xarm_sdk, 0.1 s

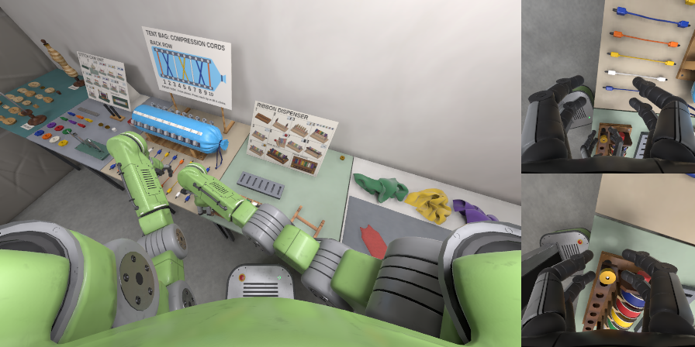R 405 229 68, 0 1 -100, 100 -9 -1, 40, tips 18 -28 146, 18 28 146, -18 28 146, -18 -28 147. L 466 423 177, 10 13 -99, 96 -28 6, 69, tips 18 43 147, 18 -43 147, -18 -43 147, -18 43 147. Base. Head 0 57. Camera 103 3 812, 54 0 -84, 0 -100 0
right.set_servo_cartesian([405.5, 229.4, 68.1, -179.7, -0.3, 84.8])
right.set_gripper_position(271)
right.move_thumb(18.4, -28.2, 146.5)
right.move_index(18.4, 28.0, 146.4)
right.move_middle(-18.4, 28.2, 146.5)
right.move_ring(-18.4, -28.4, 146.6)
left.set_servo_cartesian([466.2, 422.7, 176.7, 176.6, -8.6, 74.5])
left.set_gripper_position(467)
left.move_thumb(18.2, 42.7, 146.7)
left.move_index(18.4, -42.6, 146.6)
left.move_middle(-18.4, -42.5, 146.7)
left.move_ring(-18.4, 42.6, 147.0)
base.move(0.0, 0.0, 0.0)
head.move(0.1, 57.2)

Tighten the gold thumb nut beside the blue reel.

right.set_servo_cartesian([403.1, 229.4, 67.8, -180.1, -0.2, 92.7])
right.set_gripper_position(269)
right.move_thumb(18.4, -27.6, 146.3)
right.move_index(18.4, 28.2, 146.3)
right.move_middle(-18.4, 28.3, 146.8)
right.move_ring(-18.4, -28.8, 146.7)
left.set_servo_cartesian([466.1, 422.7, 176.7, 176.6, -8.6, 74.5])
left.set_gripper_position(470)
left.move_thumb(18.2, 42.3, 146.8)
left.move_index(18.4, -42.3, 146.6)
left.move_middle(-18.4, -42.2, 146.8)
left.move_ring(-18.4, 42.3, 147.0)
base.move(0.0, -0.1, 0.0)
head.move(-0.1, 57.2)
